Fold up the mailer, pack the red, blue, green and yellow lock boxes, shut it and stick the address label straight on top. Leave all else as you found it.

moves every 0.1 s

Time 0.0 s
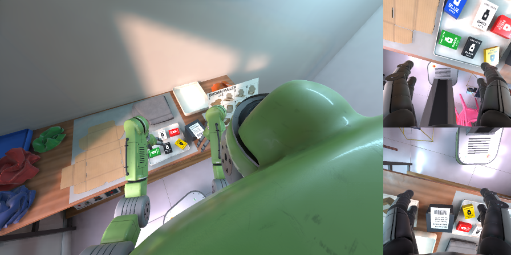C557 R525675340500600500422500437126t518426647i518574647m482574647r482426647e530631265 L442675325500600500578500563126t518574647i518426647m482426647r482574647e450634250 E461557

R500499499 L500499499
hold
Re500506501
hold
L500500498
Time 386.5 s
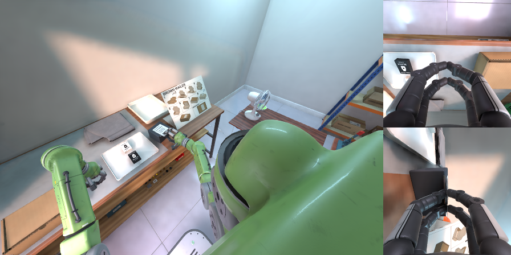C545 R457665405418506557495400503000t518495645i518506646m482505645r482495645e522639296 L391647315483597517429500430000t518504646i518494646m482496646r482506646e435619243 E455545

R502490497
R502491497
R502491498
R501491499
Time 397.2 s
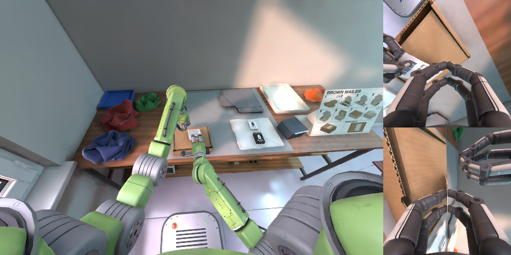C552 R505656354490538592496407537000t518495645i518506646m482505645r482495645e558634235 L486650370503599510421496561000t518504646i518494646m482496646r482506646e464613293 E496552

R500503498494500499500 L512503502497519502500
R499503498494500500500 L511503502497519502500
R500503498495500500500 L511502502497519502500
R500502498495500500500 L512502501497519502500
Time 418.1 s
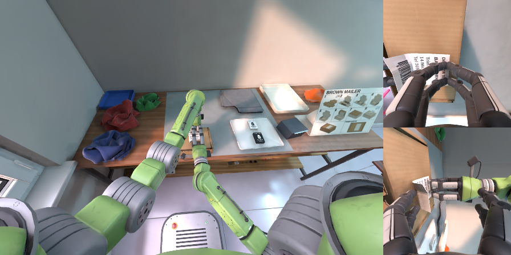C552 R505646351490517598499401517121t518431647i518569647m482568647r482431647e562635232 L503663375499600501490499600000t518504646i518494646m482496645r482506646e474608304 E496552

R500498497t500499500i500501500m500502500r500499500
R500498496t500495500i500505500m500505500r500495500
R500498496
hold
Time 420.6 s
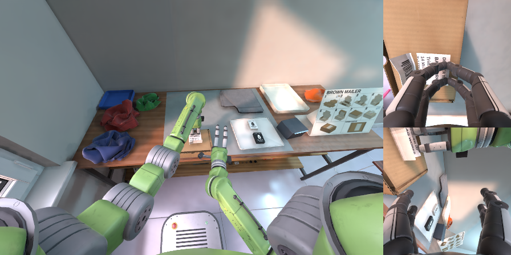C552 R534638341517523596505403523126t518426647i518574647m482574647r482426647e569629220 L503663371499600502490498599000t518504646i518495646m482496646r482506646e474610300 E496552

R518497500499507500500 L499507492t500479488i500530482m500529482r500471482
R513498500499505500500 L499507492t500478487i500531481m500529481r500470481
R507498499500503500500 L499507493m500530481
hold
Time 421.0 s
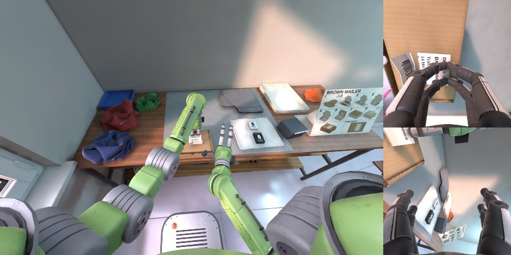C552 R539637341523524594507403523126t518426647i518574647m482574647r482426647e567628219 L503663369499600502490498600000t518504646i518495646m482497645r482506646e474611298 E496552

hold
hold
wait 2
R499499498
hold
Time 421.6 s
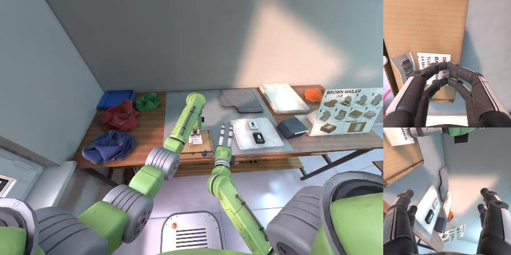C552 R539637341523524594507403523126t518426647i518574647m482574647r482426647e567628219 L503663369499600501490498600000t518504646i518495646m482497646r482506646e474611298 E496552

hold
hold
L499507498
L498507500
L498506503
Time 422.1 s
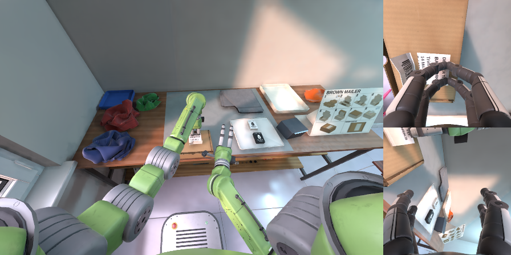C552 R539637341523524594507403523126t519426647i518574647m482574647r482426647e568628219 L503663370499600501490499600000t518504646i518494646m482496646r482506646e474611299 E496552

L498506507r500470481
L497506510
L497507510
L497507508
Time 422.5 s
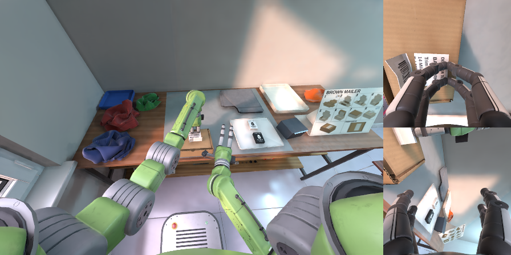C552 R539637341523524594507403523126t518426647i518574647m482574647r482426647e567628219 L503662374499600501490499600000t518504646i518495646m482497646r482506646e474608303 E496552

L497508506
L497508504
L497507502
L498504500
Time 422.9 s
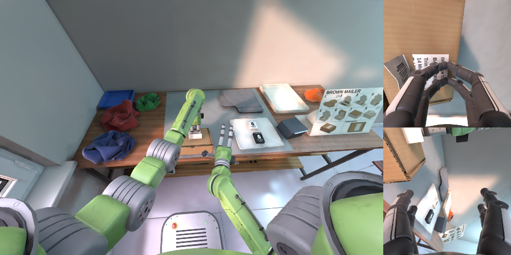C552 R539637341523524594507403523126t518426647i518574647m482574647r482426647e567628219 L503662376499600501490499599000t518504646i518495645m482497646r482506646e474606305 E496552

L498501498
L498498497
L499493496i500531480
hold
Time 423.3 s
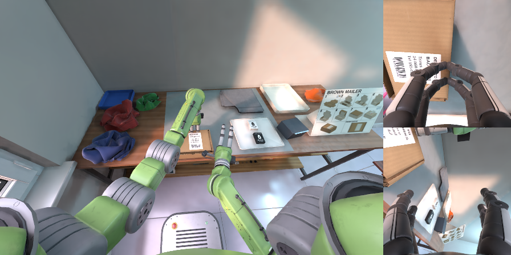C552 R539637341523524594507403523126t518426647i518574647m482574647r482426647e568628218 L503661374499600500490499600000t518504646i518494646m482496646r482506646e474606303 E496552

hold
L499499499
hold
hold
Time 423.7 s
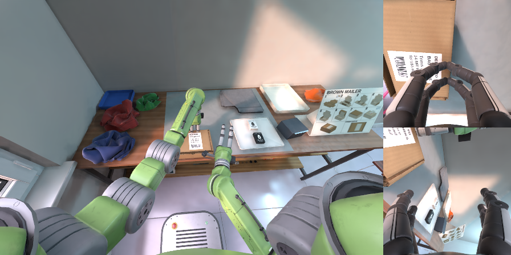C552 R539637341523524594507403523126t519426647i518574647m482574647r482426647e568628218 L502661374499600500490500600000t518504646i518494646m482496646r482506646e474606303 E496552

hold
L499498493
L498497485500501500500
L498497477500502500500
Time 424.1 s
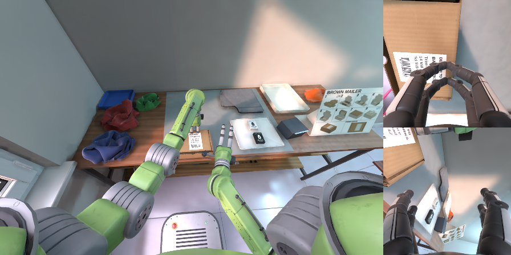C552 R539637341523524594507403523126t518426647i518574647m482574647r482426647e568628218 L502660371499600500491499600000t518504646i518494646m482496646r482506646e474608301 E496552

L498497472500502500500
L498498469
L497499468499501500500
L498500468
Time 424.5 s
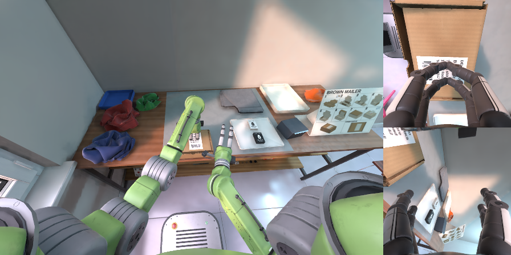C552 R539637341523524594507403523126t518426647i518574647m482574647r482426647e568628218 L501659358499600501493499600000t518504646i518494646m482496646r482506646e471614291 E496552

L498500468
L498500472
L498501475
L500504480
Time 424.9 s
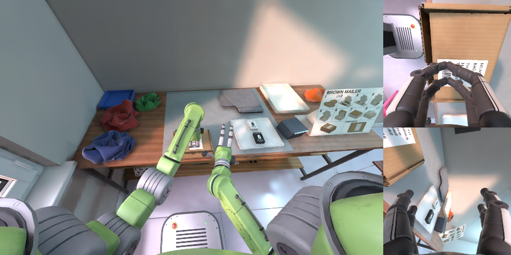C552 R539637341523524594507403523126t518426647i518574647m482574647r482426647e568628219 L501660347499600501493499600000t518504646i518494646m482496646r482506646e469618281 E496552

L500507485
L500508492
L499507497
L499505499
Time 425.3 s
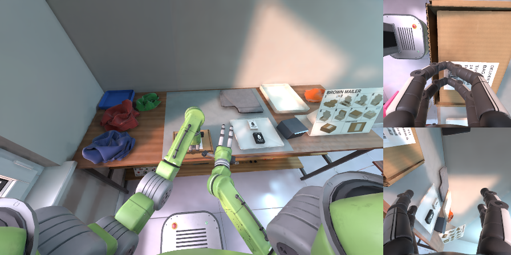C552 R539637341523524594507403523126t518426647i518574647m482574647r482426647e567628219 L501663345499600500493500600000t518504646i518494646m482496646r482506646e468620278 E496552

L499505499
L500504499
L500505499
hold
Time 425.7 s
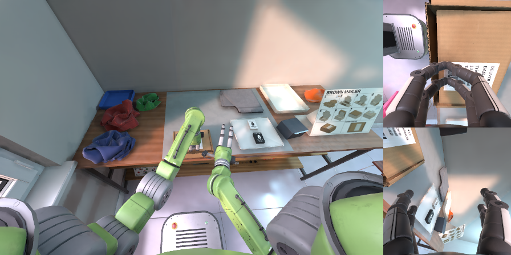C552 R539637341523524594507403523126t518426647i518574647m482574647r482426647e568628219 L501664345499600501493499600000t518504646i518494646m482496646r482506646e468621279 E496552

hold
L499506501
L499506503
L499506507
L499506510
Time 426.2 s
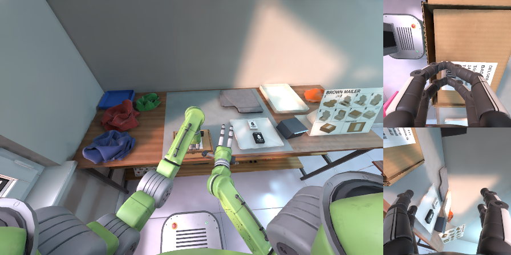C552 R539637341523524594507403523126t518426647i518574647m482574647r482426647e568628220 L501663347499600500493499600000t518504646i518494646m482496646r482506646e468620280 E496552

L498506513
L497506514
L497506515
L497506515
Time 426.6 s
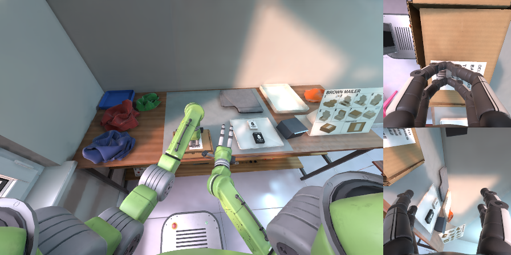C552 R539637341523524594507403523126t518426647i518574647m482574647r482426647e567628219 L501663352499600500493500600000t518504646i518494646m482496646r482506646e469618285 E496552

L497506516
L497506516
L497506516
L497505515
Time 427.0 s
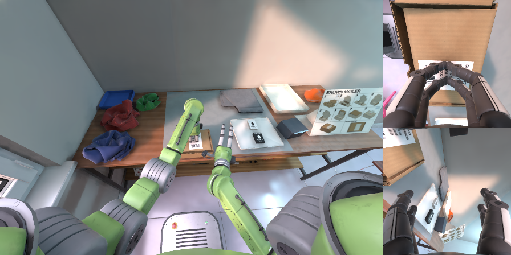C552 R539637341523524594507403523126t518426647i518574647m482574647r482426647e567628219 L501663359499600500493500600000t518503646i518494646m482496646r482506646e470616290 E496552

L497505515
L497505515
L497505515
L497505514
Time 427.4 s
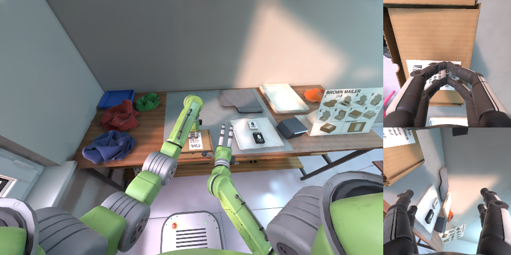C552 R539637341523524594507403523126t518426647i518574647m482574647r482426647e567628219 L500663366499600500493500600000t518503646i518494646m482496646r482506646e471613295 E496552

L498506511
L498506508
L498506505
hold
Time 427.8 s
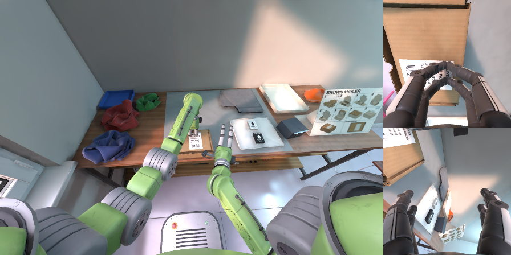C552 R539637341523524594507403523126t518426647i518574647m482574647r482426647e567628219 L500663369499600500493500600000t518503646i518494646m482496646r482506646e472611298 E496552

L498506500
hold
R499501500t500503500i500497500m500497500r500503500
R497505497499499500500t500505500i500495500m500495500r500505500 L498503500
R495511494497497500500t500507500i500493500m500493500r500507500e505504496 L498500500e499500500
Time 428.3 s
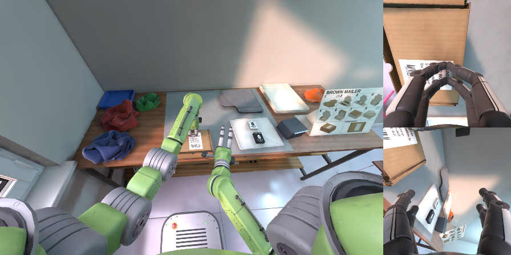C552 R538639340522525594507403524124t518430647i518570647m482570647r482430647e568628219 L500663369499600500493500600000t518504646i518494646m482496646r482506646e472611298 E496552

R492517489496495500500t500511500i500490500m500490500r500510500 L499499500
R489522485495493501500t500510500i500489500m500489500r500511500 L500496500
R487524484495493501500t500508500i500489500m500489500r500511500 L501493500
R485524484495493501500t500506499i500490499m500490499r500510499 L502491501
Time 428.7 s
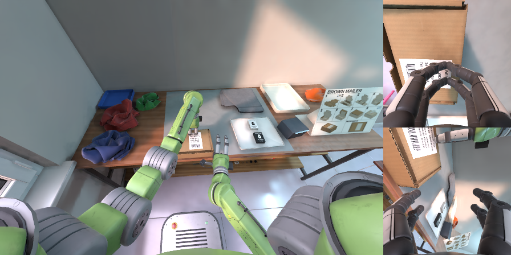C552 R534647334513531594505405531100t518441647i518557647m482557647r482443647e573627216 L500660369499600500493500600000t518504646i518494646m482496646r482506646e472609298 E496552

R483524487496493501500t500505500i500489500m500490500r500511500 L504493503
R481523490496492500500t500506500i500489500m500489500r500511500 L505495505500499499500
R478522492496492500500t500507500i500488500m500488500r500512500 L506498505
R476521492496493500500t500508500i500488500m500489500r500512500 L507499506501499500500
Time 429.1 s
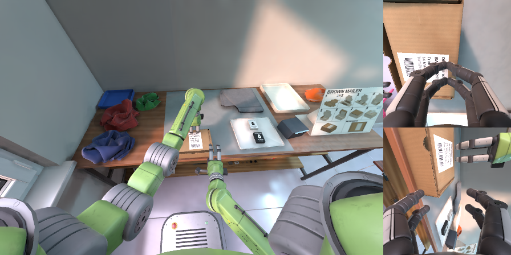C552 R527656331505536593502407536083t518448647i518546647m482546647r482454647e577627217 L502659371500600500492500600000t518504646i518494646m482496646r482506646e473607300 E496552

R475520493496493500500t500508500i500488500m500489500r500512500 L507499506501499500500
R475520493496493500500t500508500i500488500m500488500r500512500 L506499505
R475520494497493500500t500508500i500488500m500488500r500512500 L505499504500499500500
R475520495497493500500t500501500i500495500m500495500r500505500 L505499503
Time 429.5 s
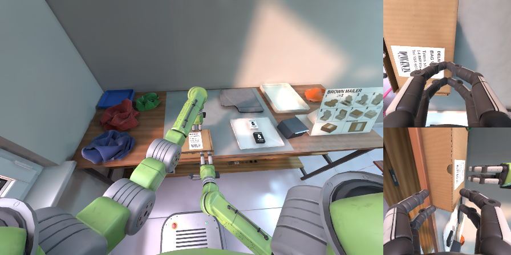C552 R515666328495541591498409541056t518459647i518531647m482531647r482469647e578629223 L505659373499600500491500600000t518504646i518494646m482496646r482506646e475604303 E496552

R478518498497494500500t500505500i500495500m500495500r500505500 L503499502
R483517500498496500500t500505500i500495500m500494500r500505500 L502499502
R488513503t500505500 L501499501
R492510504499499500500t500505500i500494500m500494500r500505500
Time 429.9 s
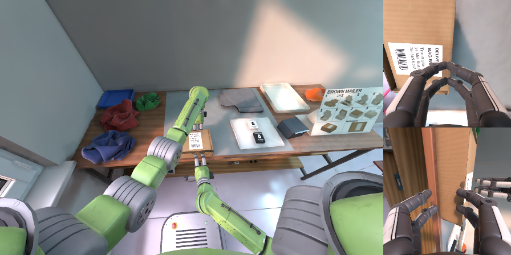C552 R509672329491543590496410543047t518463647i518526647m482526647r482474647e575632227 L507658374499600500490500600000t518504646i518494646m482496646r482506646e476602304 E496552

R496505503t500505500i500495500m500494500r500505500
Rt500505500i500495500m500494500r500505500
R499499499t500505500i500494500m500494500r500505500
Rt500505500i500495500m500494500r500505500
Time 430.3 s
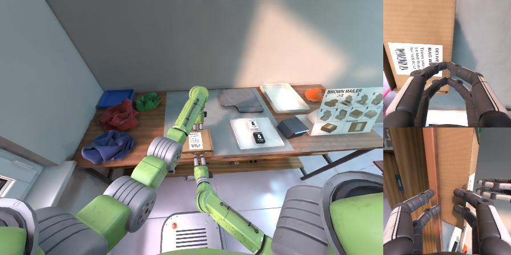C552 R508673330490544589496410544035t518469647i518520647m482519647r482480647e574633228 L507658374499600500491500600000t518504646i518494646m482496646r482506646e476602304 E496552

Rt500505500i500494500m500494500r500505500
Rt500506500i500494500m500494500r500505500
Rt500506500i500494500m500494500r500506500
Rt500505500i500494500m500494500r500506500
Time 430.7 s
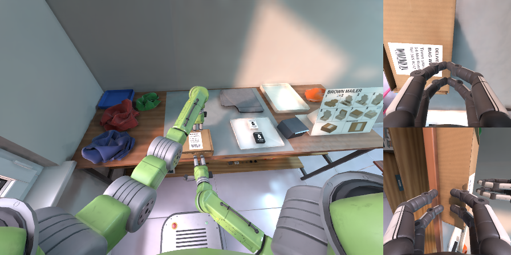C552 R508673330490544589496410544021t518476647i518513647m482513647r482486647e574633227 L507658374499600500491500600000t518504646i518494646m482496646r482506646e476602304 E496552

Rt500506500i500494500m500494500r500506500
Rt500506500i500494500m500494500r500506500
Rt500506500i500494500m500494500r500506500
Rt500506500i500495500r500506500
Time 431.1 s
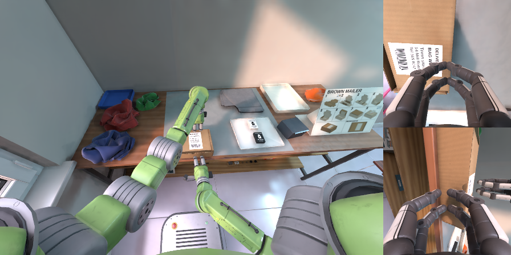C552 R508673330490544589496410544008t518483647i518507647m482506647r482492647e574633227 L507658374499600500491500600000t518504646i518494646m482496646r482506646e476602304 E496552

Rt500506500
Rt500506500m500498499r500504499
R499499500t500506500
Rt500506500
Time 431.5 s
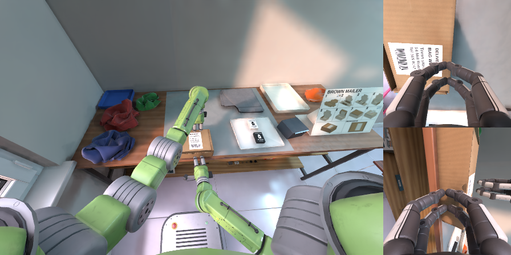C552 R508673330490544589496410544000t518490647i518504647m482507648r482493648e574633227 L507658374499600500491500600000t518504646i518494646m482496646r482506646e476602304 E496552

R499499502t500506500
R499499504t500503499i500496498m500494498r500506498
R499499505t500510495i500486493m500484493r500516493
R499499505t500515492i500477487m500476487r500524487
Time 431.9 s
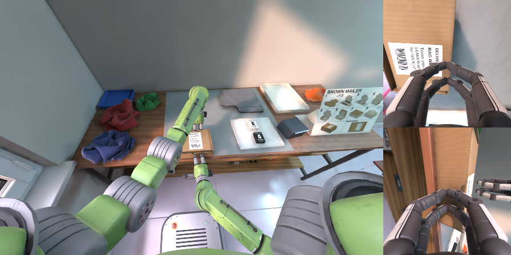C552 R508673332490544589496410544000t518493647i518504647m482506647r482495647e572633227 L507658374499600500491500600000t518504646i518494646m482496646r482506646e476602304 E496552

R498500506t500523487i500468479m500467478r500533478
R498500506t500522487i500469479
R498500507
R498500507
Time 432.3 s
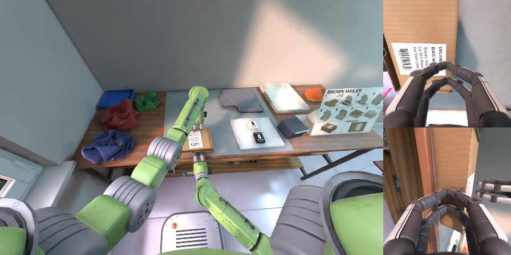C552 R507673335490544589496410544000t518494646i518504646m482505647r482495647e570634228 L507658374499600500491500600000t518504646i518494646m482496646r482506646e476602304 E496552

R499500507
R499500507
R498500507
R498499506
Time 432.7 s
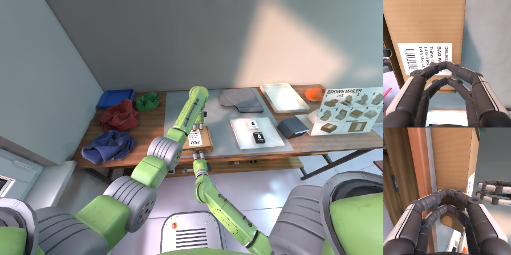C552 R507674338490544589496410544000t518494646i518504646m482505647r482495647e567635229 L507658374499600500491500600000t518504646i518494646m482496646r482506646e476602304 E496552

R499499505
R499500504
R499500502
hold
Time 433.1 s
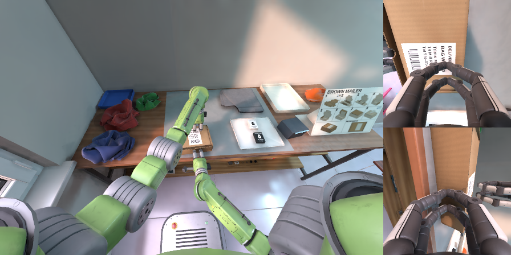C552 R507674340490544589496410544000t518494646i518504646m482505647r482495647e566635229 L507658374499600500491500600000t518504646i518494646m482496646r482506646e476602304 E496552

hold
hold
L498502500
L496504502500499500500
L495506503500498500500
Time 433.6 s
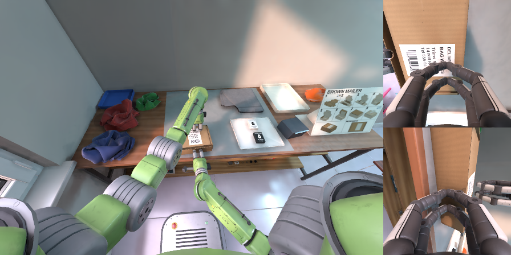C552 R507674340490544589496410544000t518494646i518504646m482505647r482495647e566635229 L506660375499600500490500599000t518504646i518494646m482496646r482506646e476603304 E496552

L495507502500497500500
L497507501501497500500
L499505500
L499504498
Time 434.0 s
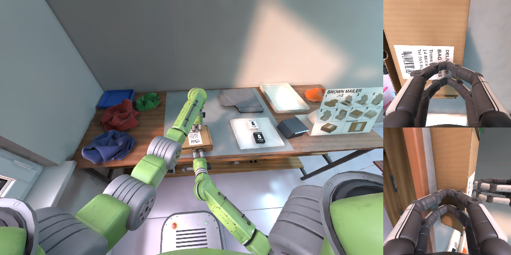C552 R507674340490544589496410543000t518494646i518504646m482505647r482495647e566635229 L505662376499600501487499599000t518504646i518494646m482496646r482506646e476603305 E496552

L499506497
L499506496
L500506493
L500506489
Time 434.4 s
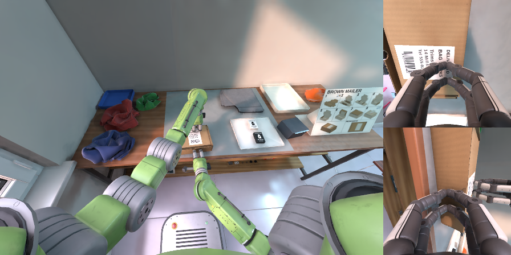C552 R507674340490544589496410544000t518494646i518504646m482505647r482495647e565635229 L505662375499600501487498599000t518504646i518494646m482496646r482506646e476604304 E496552

L500506486
L501506484
L501506483
L501506482
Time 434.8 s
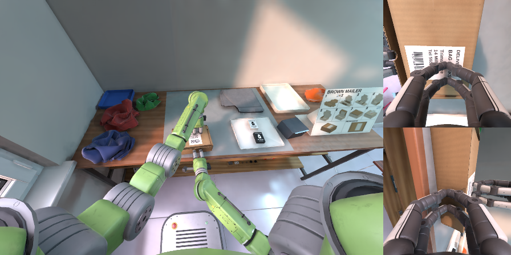C552 R507674340490544589496410544000t518494646i518504646m482505647r482495647e566635229 L506662371499600502487498599000t518504646i518494646m482496646r482506646e475607300 E496552

L501507482
L502507481
L501507481
L501507480
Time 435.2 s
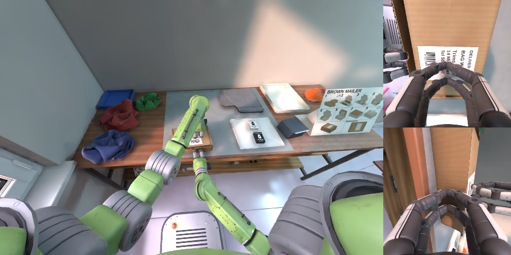C552 R507674340490544589496410544000t518494646i518504646m482505647r482495647e566635229 L507662365499600502487498599000t518504646i518494646m482496646r482506646e475611295 E496552

L501507481
L501507481
L501507482
L501507482
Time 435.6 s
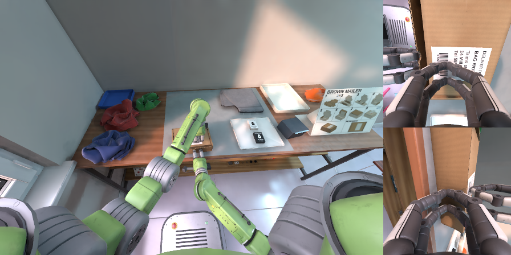C552 R507674340490544589496410544000t518494646i518504646m482505647r482495647e566635229 L508662358499600502487498599000t518504646i518494646m482496646r482506646e474614290 E496552

L501506483
L501506485
L501506488
L500506491
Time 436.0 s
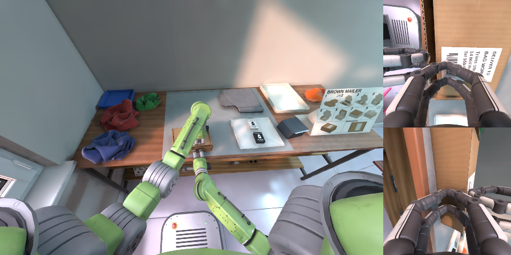C552 R507674340490544589496410544000t518494646i518504646m482505647r482495647e565635230 L508663354499600502487498599000t518504646i518494646m482496646r482506646e473615286 E496552

hold
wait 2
L499503497
L499499497
L499495499500496499500
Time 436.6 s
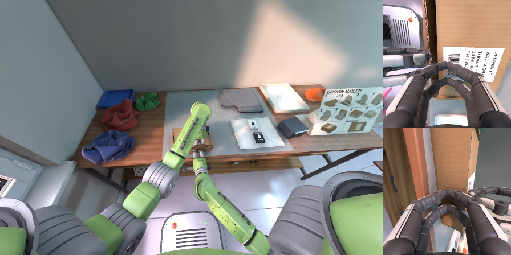C552 R507674340490544589496410544000t518494646i518504646m482505647r482495647e565635229 L508662353499600501487499599000t518504646i518494646m482496646r482506646e473615286 E496552

L498491502501491498500
L497488505502486497500
L497488508503483497500
L497491513503481498500
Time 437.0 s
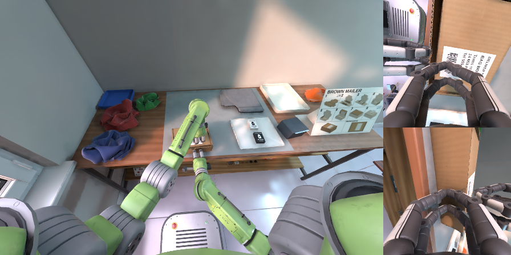C552 R507674340490544589496410544000t518494646i518504646m482505647r482495647e566635229 L507658355502600504469497595000t518504646i518494646m482496646r482506646e472614286 E496552

L497496516503481498500
L496499518504482497500
L496499519504482497500
L496499519504481497500
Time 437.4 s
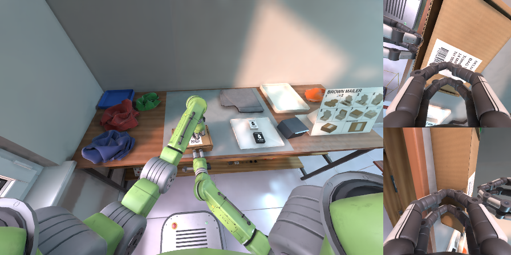C552 R507674340490544589496410544000t518494646i518504646m482505647r482495647e565635229 L506658362504600508447495585000t518504646i518494646m482496646r482506646e472612289 E496552

L496499519504481498500
L495499518504482498500
L496499518504482497500
L496499518504481497500
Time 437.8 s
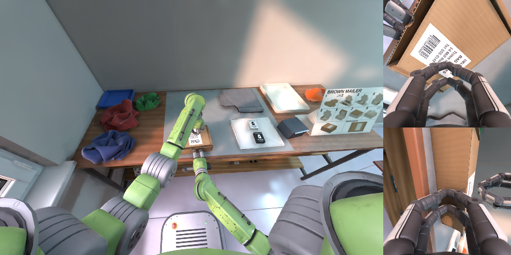C552 R507674340490544589496410544000t518494646i518504646m482505647r482495647e566635229 L505657371504599515424493564000t518504646i518494646m482496646r482506646e472610292 E496552

L496499518504481497500
L496498518504482497500
L496499518504482498500
L496499518504481498500
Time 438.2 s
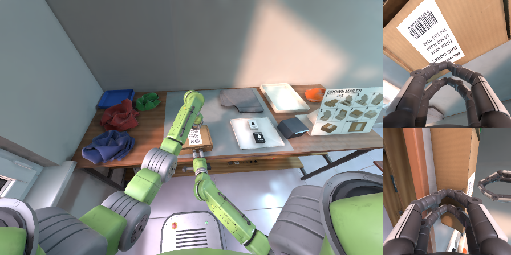C552 R507674340490544589496410544000t518494646i518504646m482505647r482495647e566635229 L503657378503598520411494544000t518504646i518494646m482496646r482506646e472608296 E496552

L497499518504481497500
L497499518504482497500
L497499517504482497500
L497503516504482498500
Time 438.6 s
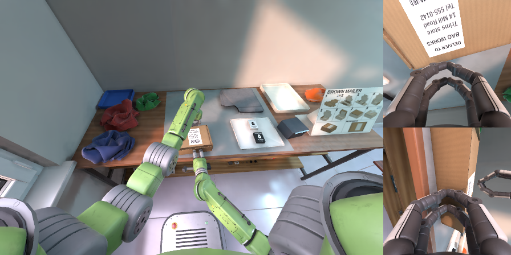C552 R507674340490544589496410544000t518494646i518504646m482505647r482495647e566635229 L502657387500597525401496515000t518504646i518494646m482496646r482506646e473605300 E496552

L497507515504482498500
L498513509504485498500
L499516504503488498500
L500516501502492499500
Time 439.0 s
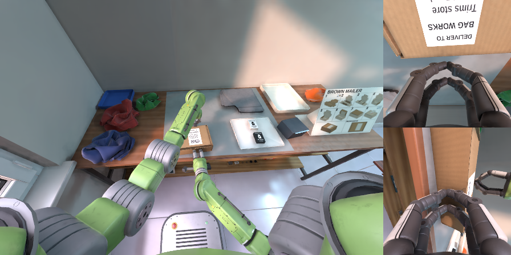C552 R507674340490544589496410544000t518494646i518504646m482505647r482495647e566635229 L501663392496596529400499492000t518504646i518494646m482496646r482506646e474605302 E496552

L500512500502494499500
L499508497
L500502495
L500499493
